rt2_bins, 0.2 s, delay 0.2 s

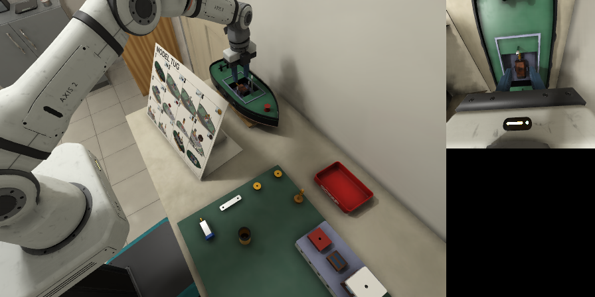R 750 178 123, 0 0 -100, 99 -11 0, 38. Base. Camera 307 -386 675, 28 50 -82, 79 -60 -10

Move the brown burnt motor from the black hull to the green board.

0 128 129 112 128 128 128 167 128 128 128
